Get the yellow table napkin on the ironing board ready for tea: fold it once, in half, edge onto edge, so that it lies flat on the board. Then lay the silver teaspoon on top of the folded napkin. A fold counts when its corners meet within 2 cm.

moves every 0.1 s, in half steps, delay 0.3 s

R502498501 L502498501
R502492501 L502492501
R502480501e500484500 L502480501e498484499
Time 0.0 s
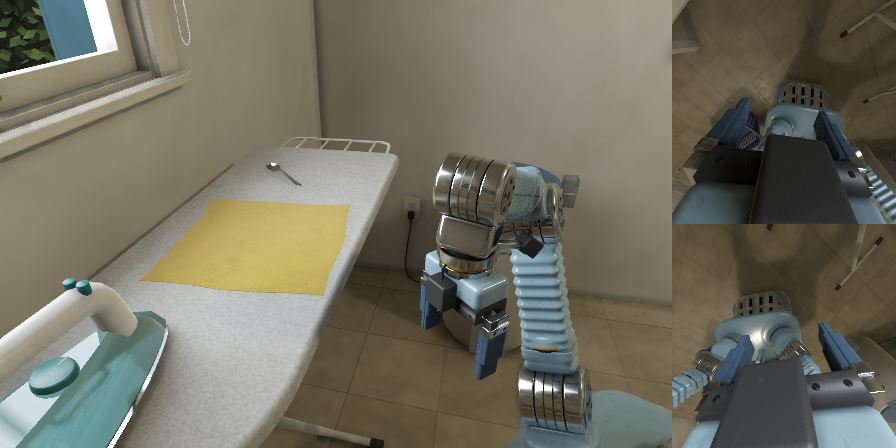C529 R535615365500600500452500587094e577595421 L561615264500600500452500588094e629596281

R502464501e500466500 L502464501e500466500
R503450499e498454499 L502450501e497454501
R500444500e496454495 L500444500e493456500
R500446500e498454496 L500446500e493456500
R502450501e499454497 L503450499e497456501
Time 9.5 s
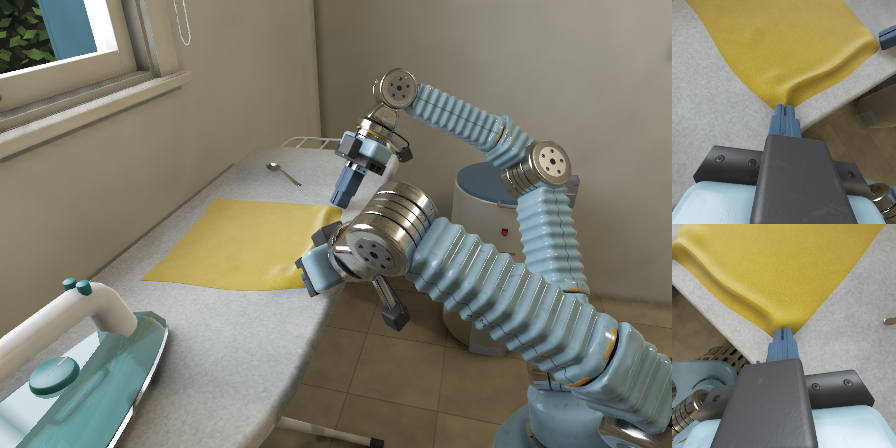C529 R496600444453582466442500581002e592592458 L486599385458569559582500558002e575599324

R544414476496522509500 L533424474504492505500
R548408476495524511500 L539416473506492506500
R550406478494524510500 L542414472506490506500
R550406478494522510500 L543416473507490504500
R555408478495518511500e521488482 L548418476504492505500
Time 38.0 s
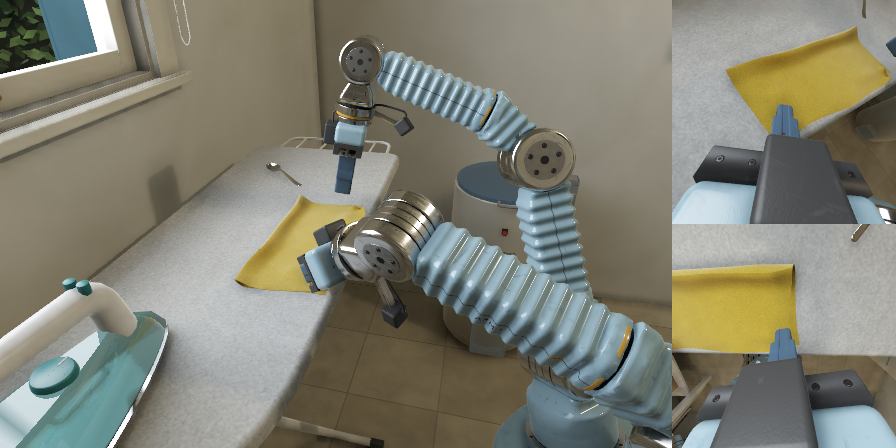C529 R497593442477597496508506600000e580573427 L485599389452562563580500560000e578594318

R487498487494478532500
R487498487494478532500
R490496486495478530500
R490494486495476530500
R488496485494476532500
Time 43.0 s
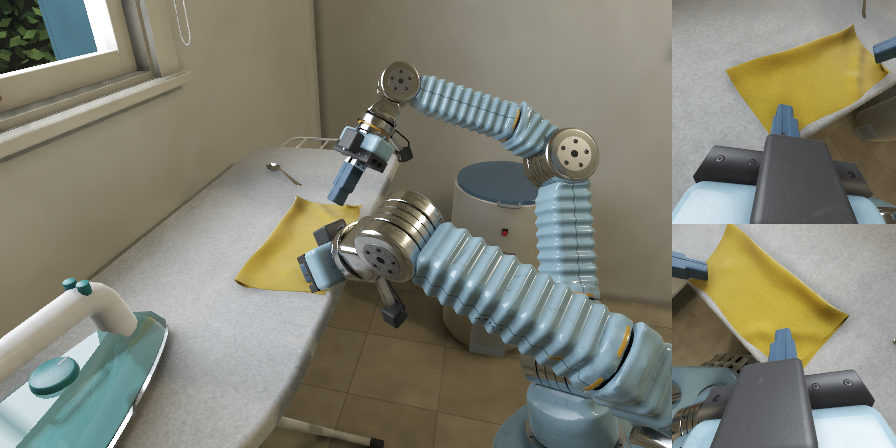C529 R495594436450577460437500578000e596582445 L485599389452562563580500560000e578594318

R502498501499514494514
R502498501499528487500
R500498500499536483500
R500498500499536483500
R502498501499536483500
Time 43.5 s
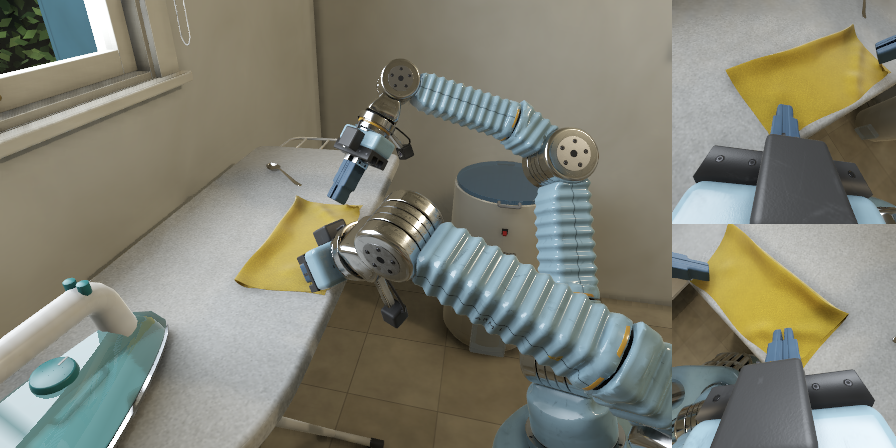C529 R495594436450579463444503583014e596580443 L485599389452562563580500560000e578594318

R503498499499536483500
R503498499499534483500
R503498499496534483500
R504498500496536483500
R504500500499536483500
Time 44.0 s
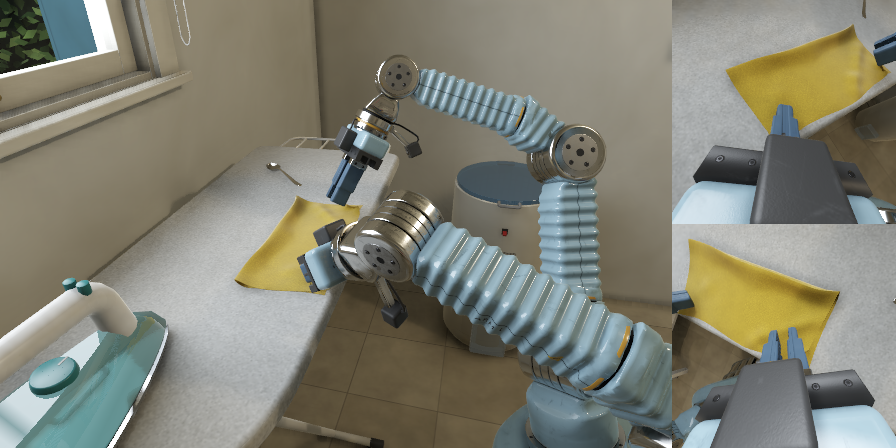C529 R495594436454586478474510596014e594576437 L485599389452562563580500560000e578594318

R503498499499536483500
R503498499499534483500
R504498500499534483500
R504498500499534483500
R506498499498536484500
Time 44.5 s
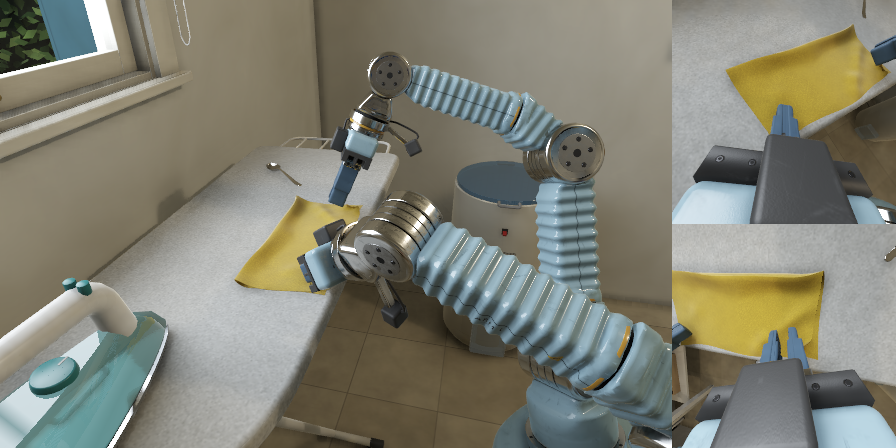C529 R495595436462592490506514599014e590574432 L485599389452562563580500560000e578594318

R504498498498536484500
R506498499497536482500
R504498498497534482500
R507498497499534483500
R507498497499534483500
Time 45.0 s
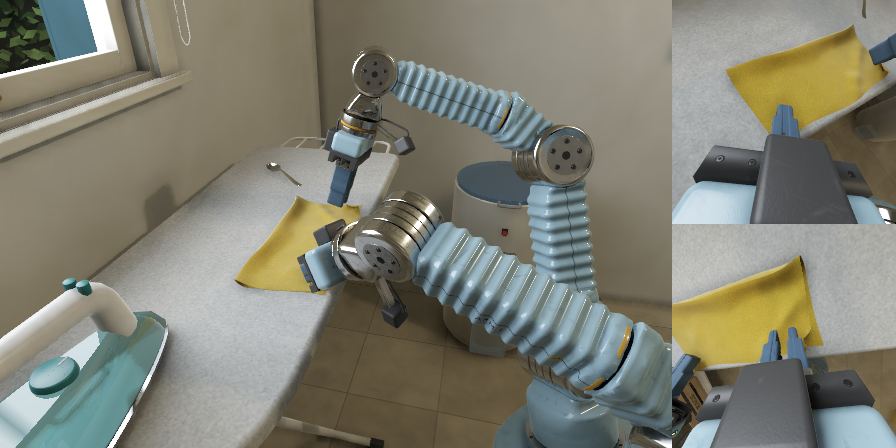C529 R496595436474597498539512591014e582573427 L485599389452562563580500561000e578594318

R505498496499536483500
R505498496499536483500
R507496497499534483500
R506498499498532484500
R504510498499522490500
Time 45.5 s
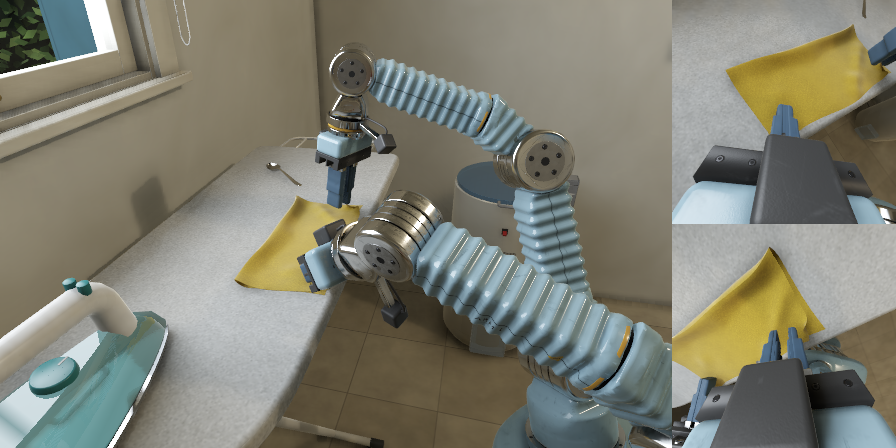C529 R496595436490599503566505575014e573573424 L485599389452562563580500561000e578594318

R503522499
R511520505
R517510511
R524502515
R522500517
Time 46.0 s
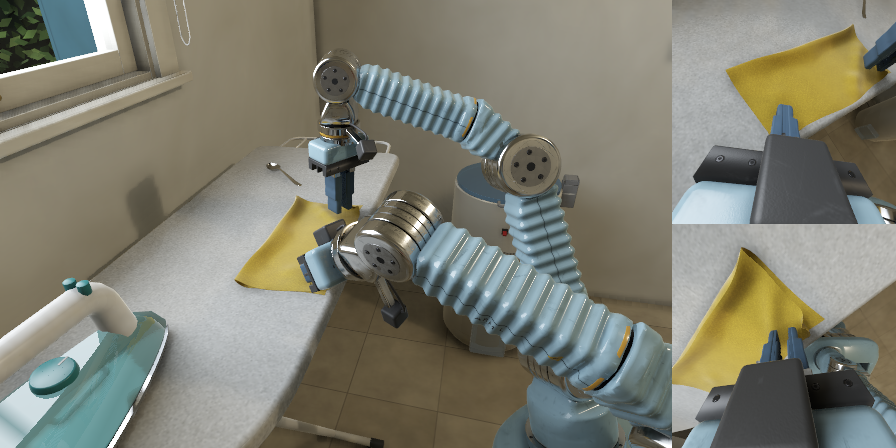C529 R497599436498600503577499563014e571573423 L485599389452562563580500560000e578594318

R522500517
R522502514
R519504512
R515504510
R510504506
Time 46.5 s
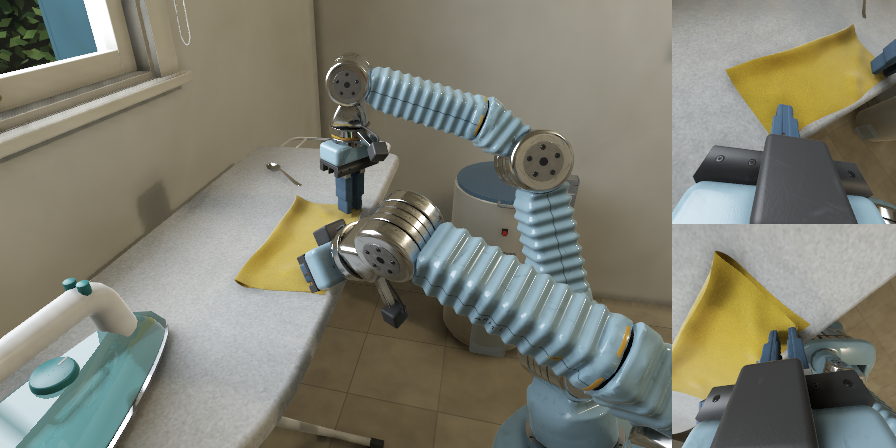C529 R502600440498600503577500564014e577573425 L485599389452562563580500560000e578594318

R505502503
R504500500
R503500499
hold
hold
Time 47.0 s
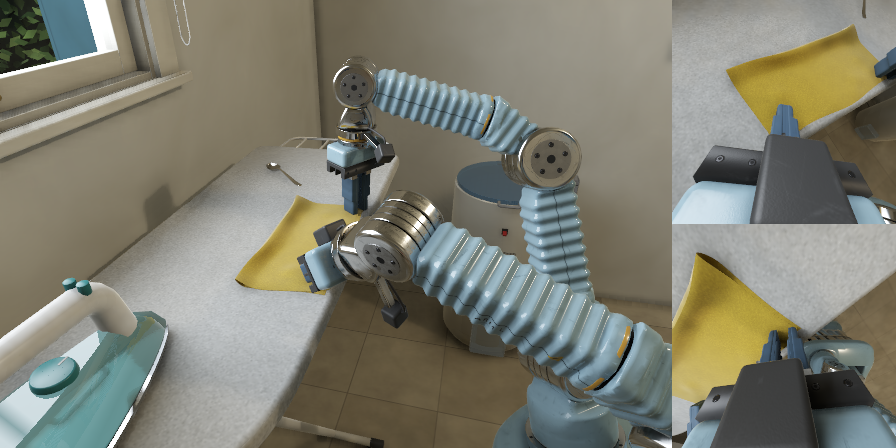C529 R504602441498600503577500564014e579573426 L485599389452562563580500560000e578594318

hold
R502504501
R502508501
R504508500
hold
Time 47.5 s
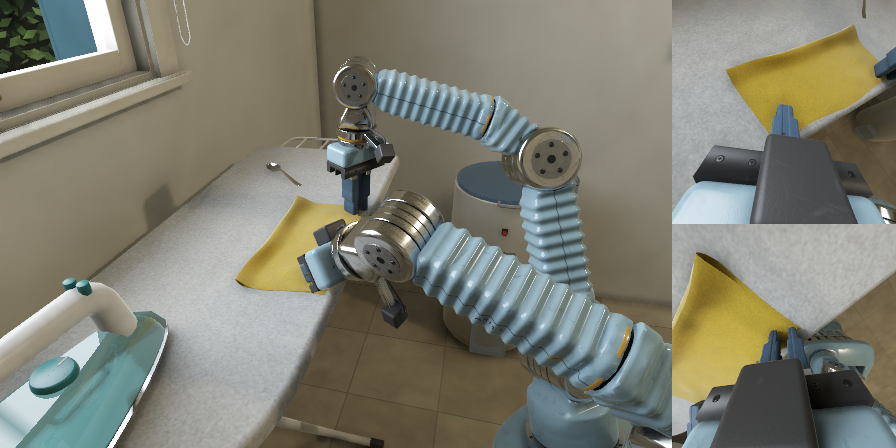C529 R504602441497600503577500564014e579573426 L485599389452562563580500560000e578594318

hold
R502508501499500497512
hold
hold
hold
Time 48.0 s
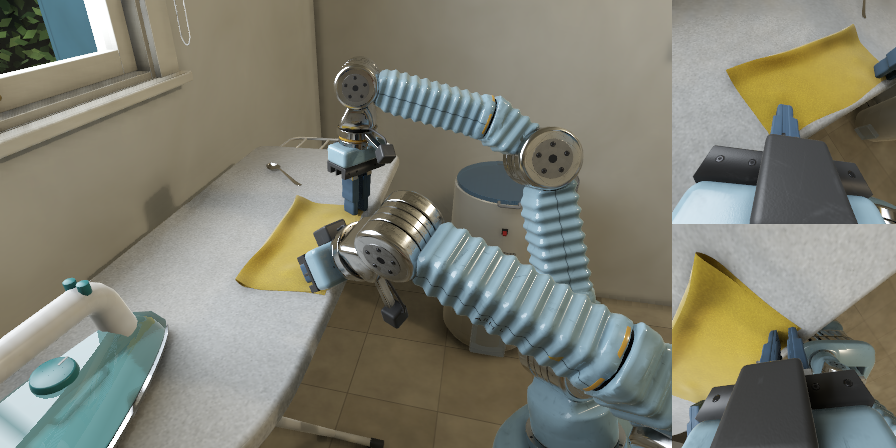C529 R504602442497600503577500564022e579573426 L485599389452561563580500560000e578594318

hold
R499508497502500501500
hold
hold
hold
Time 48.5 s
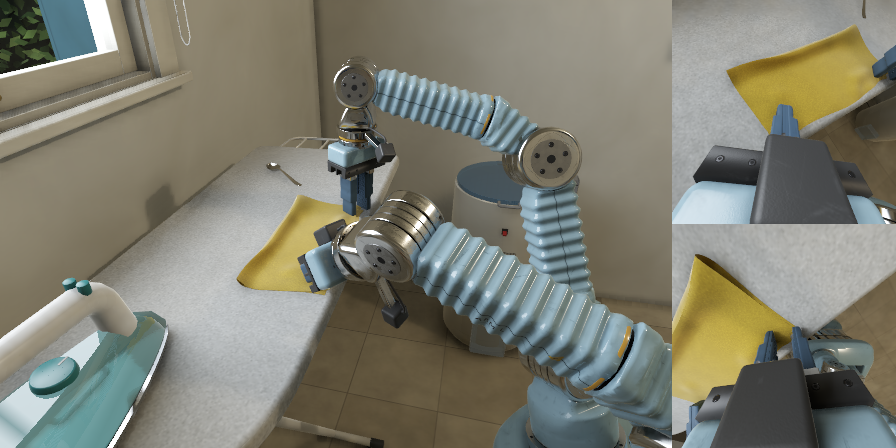C529 R505602442498600503577500564025e579573426 L485599389452561563580500561000e578595318

R499504497
R499502497
R499498497
R501492498
R501484498
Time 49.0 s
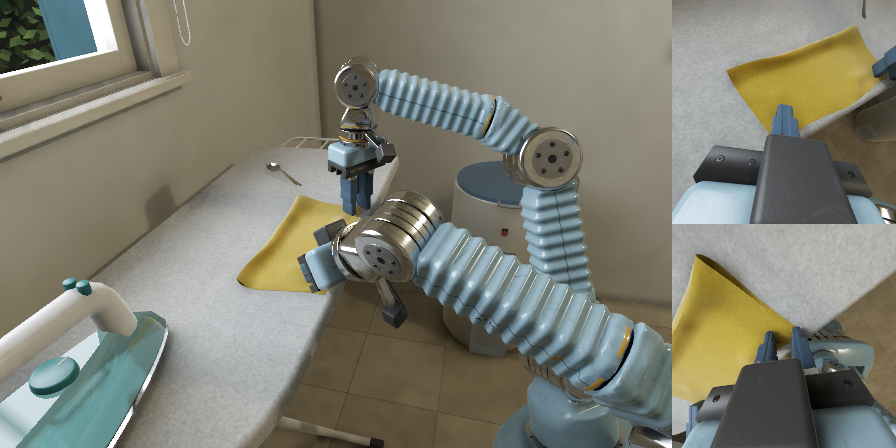C529 R504602442498600503577500564025e579573426 L485599389452561563580500560000e578595318

R501472498
R496458502
R491450506
R493462507
hold
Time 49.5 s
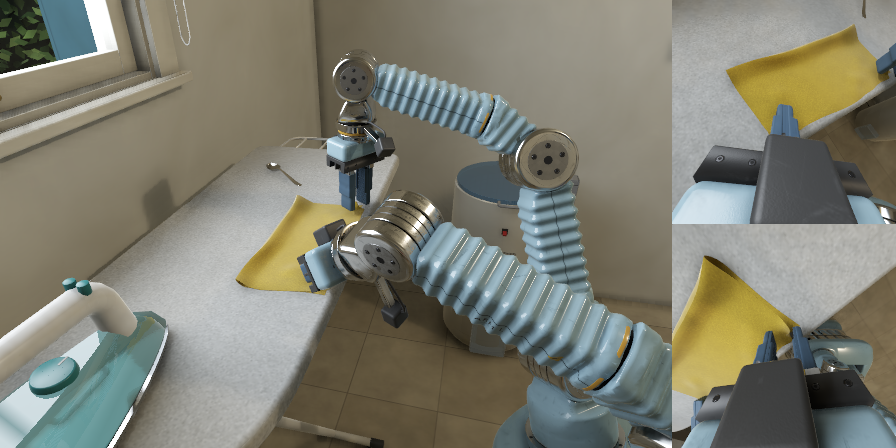C529 R504597442497600503577500564026e576573425 L485599389452562563580500560000e578594318

hold
hold
R480504480
R459512460498498499500
R454524454
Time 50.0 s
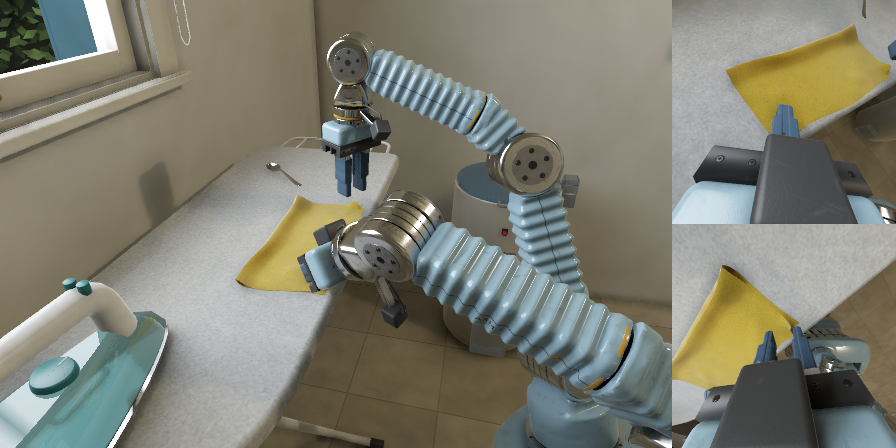C529 R503593443498600503577500564026e572573424 L485599389452562563580500560000e578594318

R465528466500500500500
R481526481 L503498499
R494522491
R501516498
R503512499 L503498499
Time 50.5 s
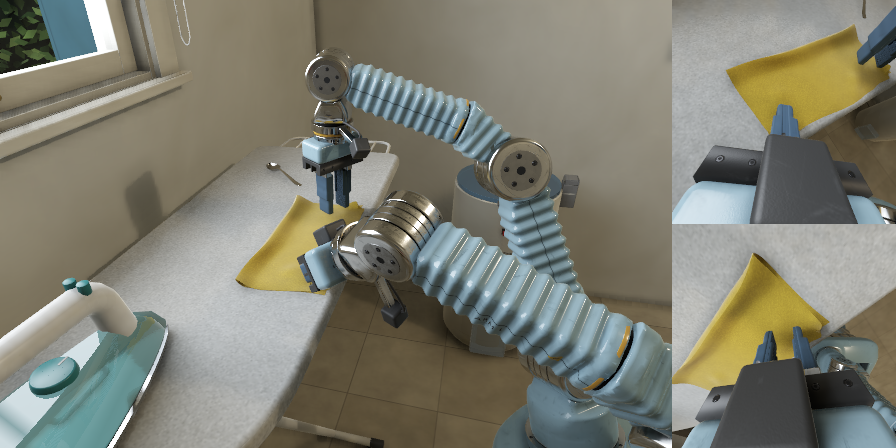C529 R493599435499600503577499564026e566574421 L485599389452562563580500560000e578594318

R503504502 L507498500
R506500506 L511498502
R505498508 L514498504
R506498509 L514498504
R503498507
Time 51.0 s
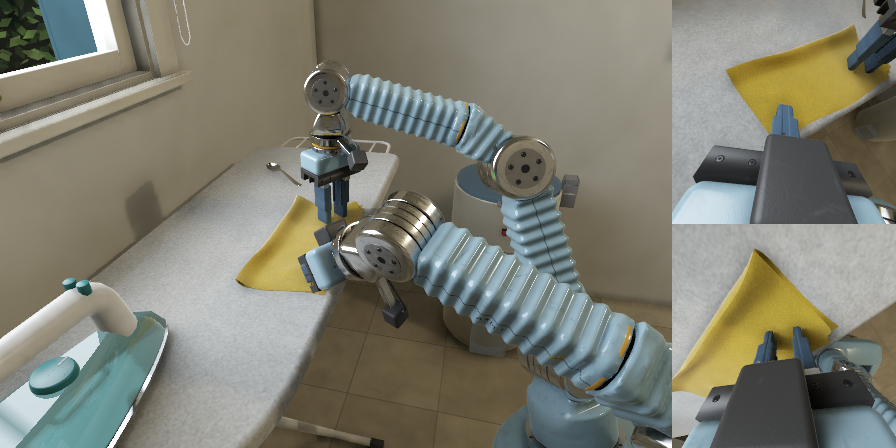C529 R494602435498600503577500564026e568574422 L486599389452561563580500561000e579593317

L506498499
R502492501 L504494498
R503486499 L507488497
R505474503 L511478490
R506462506 L516468482
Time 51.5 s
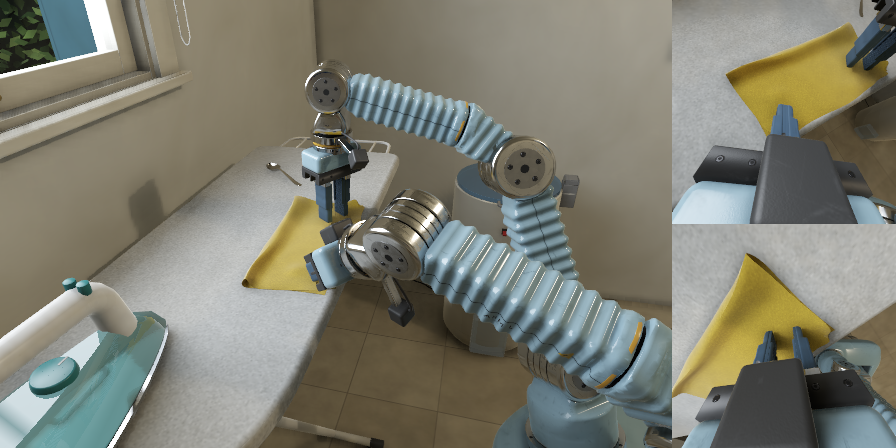C529 R494602436498600503577500564026e568574422 L487599390452562563580500561000e580592316

R507454514 L518462476
R507454519 L520462477
R506468513 L515472484
hold
hold
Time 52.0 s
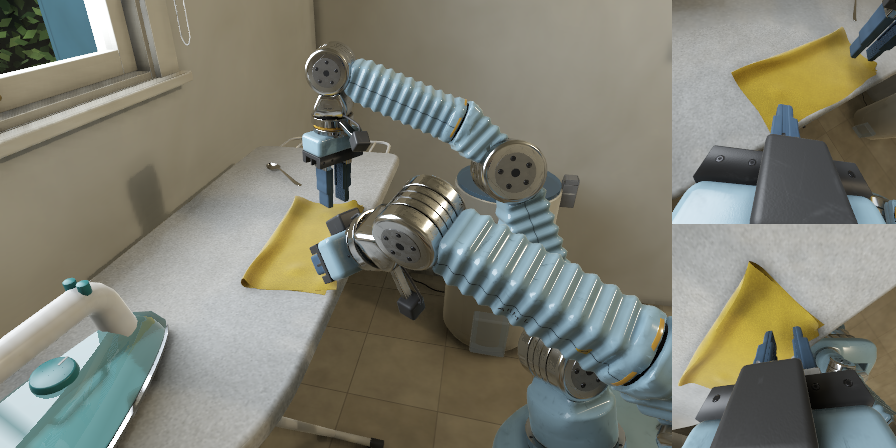C529 R495593439498600502577500564026e563575420 L490592386452561563580500561000e582590314

hold
R525502502500500500492
R546512503
R551518509
R535520513
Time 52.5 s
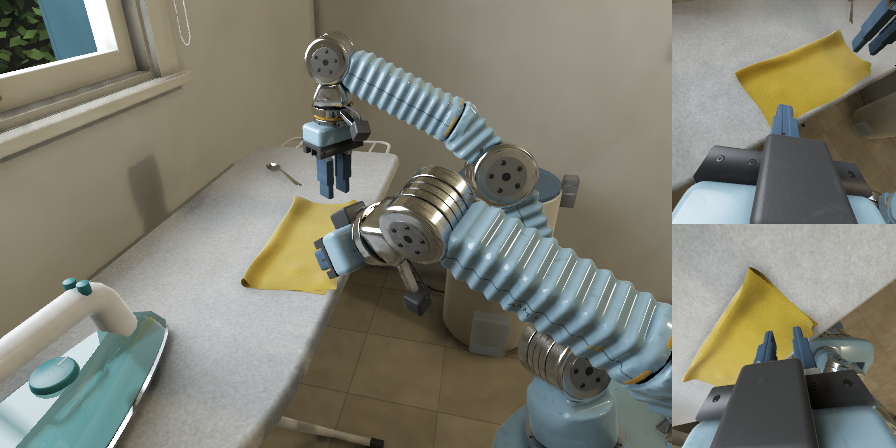C529 R496592440498600503577500564019e563575421 L491591385452562563580500560000e583589314

R520522513
R512520508
R509516504
R508514503
R508510505
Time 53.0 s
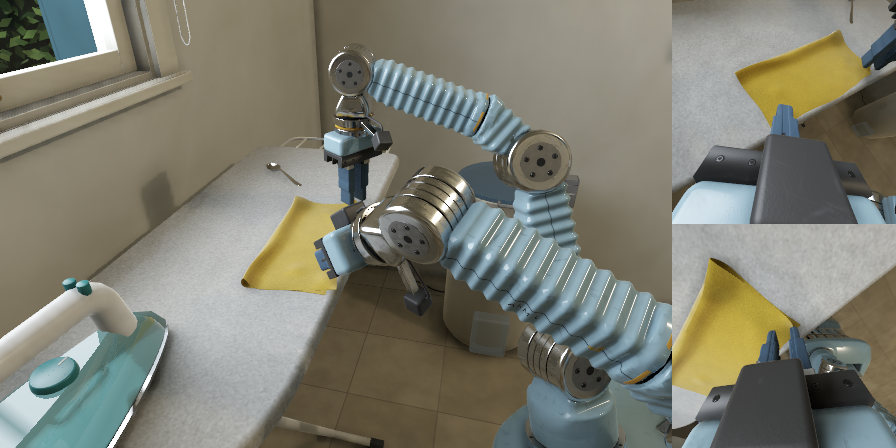C529 R504598442498600503577500564018e576573425 L491591385452562563580500560000e583589314

R507508504
R504506500
R503504499
hold
hold
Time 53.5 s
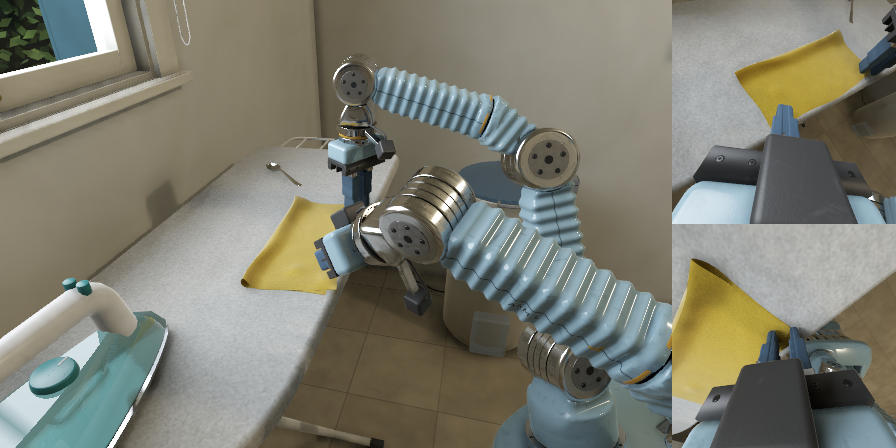C529 R505602443498600503577500564018e579573426 L491591385452562563580500560000e583589314

R503500499500500500491
R503500499500500500491
R503500499500500500494
R503500499502500501503
hold
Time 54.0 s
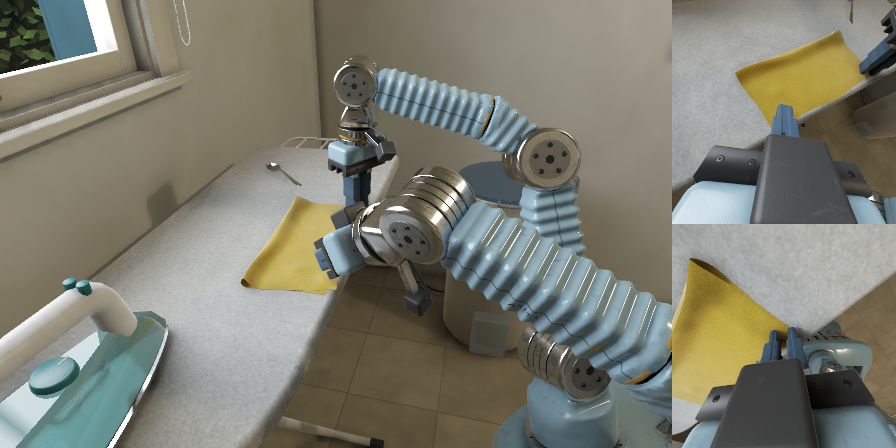C529 R505602443498600502577500564009e579573426 L491591385452562563580500560000e583589314

R503500499500500500500
hold
hold
R501494498
R501486498
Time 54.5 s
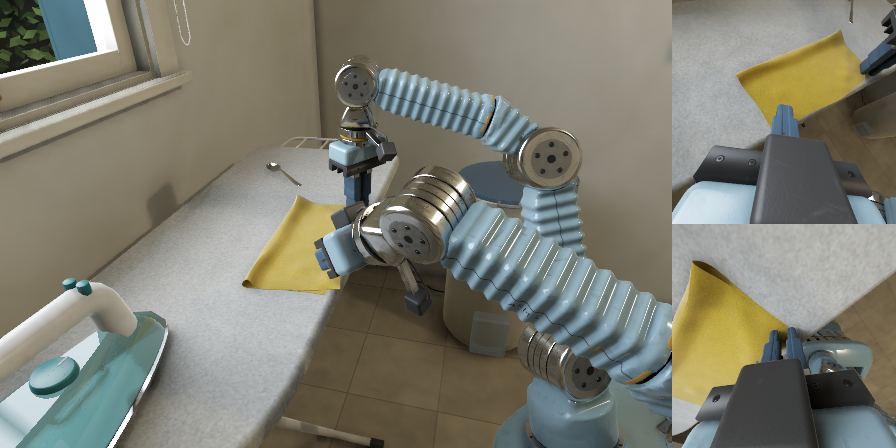C529 R505602443498600503577500564012e579573426 L491591385452562563580500560000e583589314

R499476497
R496466495
R489462495
R482462495
R488474497
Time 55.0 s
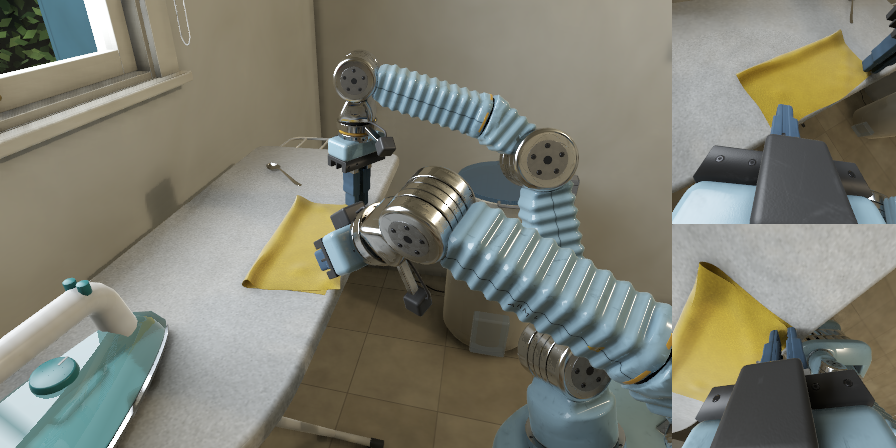C529 R504598443498600503577500564012e577573425 L491591385452562563580500561000e583589314

hold
L503496499
hold
hold
R482506479 L495512508500502500500
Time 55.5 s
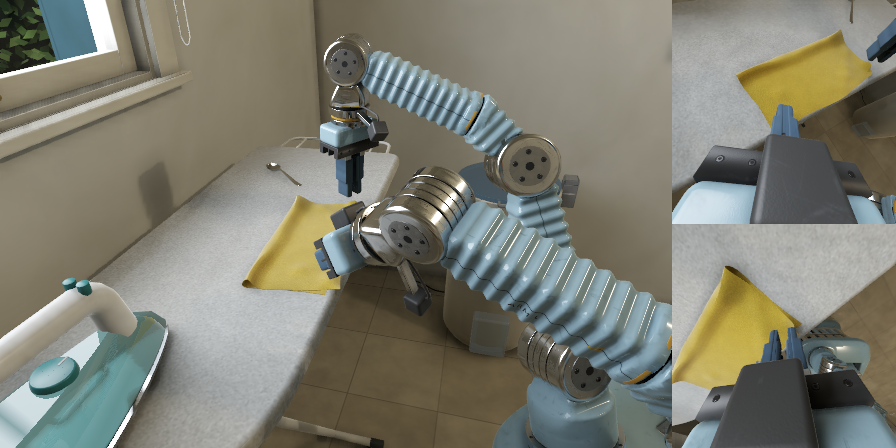C529 R502593442498600503577500564012e571573423 L491591385452562563580500560000e583589314

R464518460 L488528519
R457530456 L483536522
R468532468 L488528519
R483528482 L494518513
R495520492 L497512508
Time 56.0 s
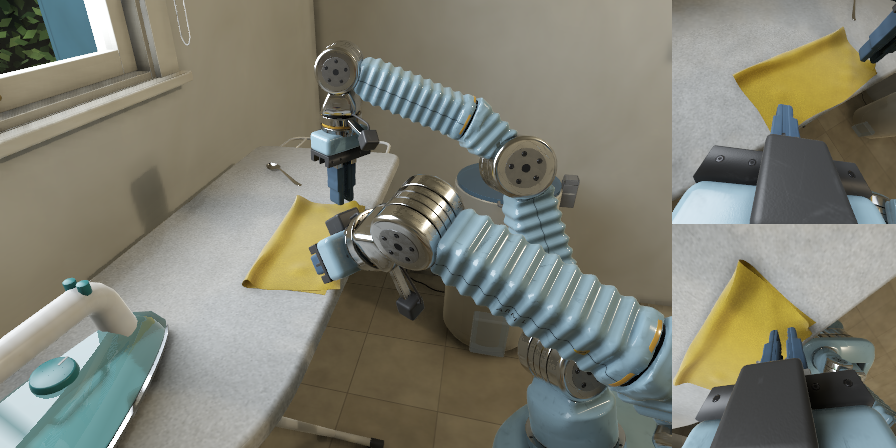C529 R496597437498600503577500564012e567574422 L489595388453562563580500560000e581592315

L501504503
R503500499
R502498501 L500498500
R502498504 L496498502
L493500503
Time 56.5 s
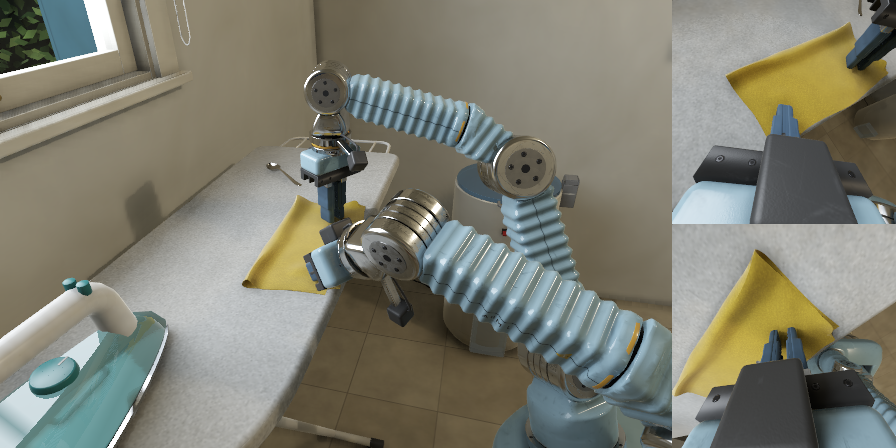C529 R493602434498600503577500564012e568574422 L487599390453562563580500560000e580593316

R502496504 L495500504
hold
L500498500
R503492499 L501494498
R503484502 L502490497
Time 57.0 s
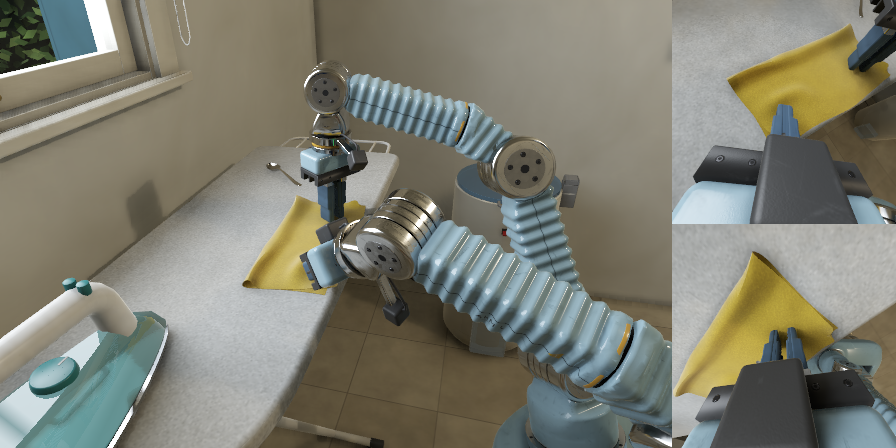C529 R493602435498600503577500564012e568574422 L486599390453562563580500560000e578594318

R512470508 L509478489
R524460515 L516468482
R540458530 L521460475
R549466539 L520462477
R535480530 L514474485
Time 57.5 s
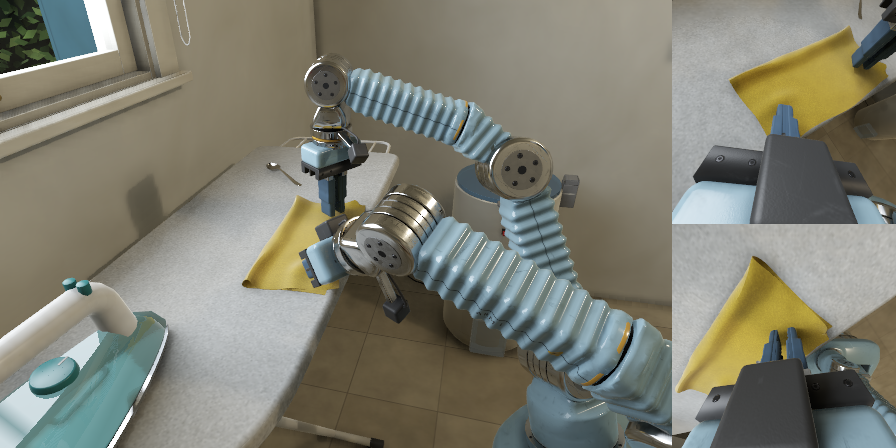C529 R495597437498600503577500564012e567574422 L487596389453562563580500560000e579594318

R517490511
L504496498
hold
hold
R497502482 L481504500503484502500
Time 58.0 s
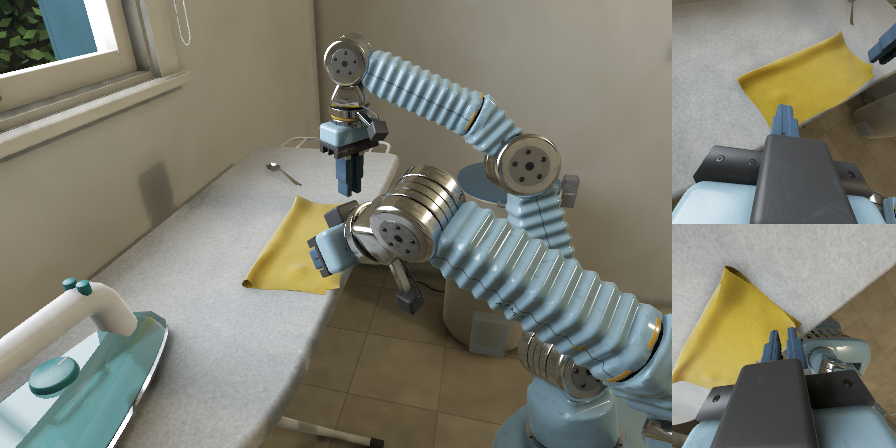C529 R502593442498600503577500564012e570574423 L489591386453562563580500560000e580592317

R494508465 L462510500507470507500
R493514460 L453512499509462508500
R496516466 L456510498509462508500
R499522480 L465518503506472506500
R501524491 L472526506504484505500
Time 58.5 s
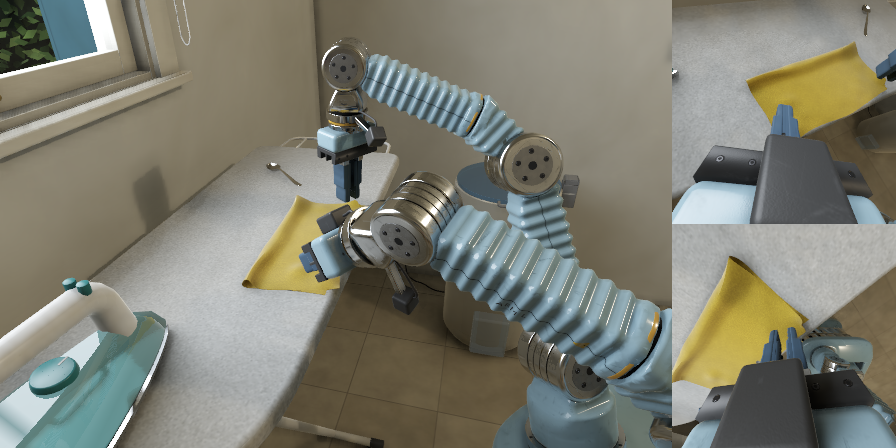C529 R500595437498600503577500564012e572573423 L483593385441558557569500572000e582590317

R502522497 L485522505
R503518499 L494514501
L501506498
hold
R504498500 L496498500
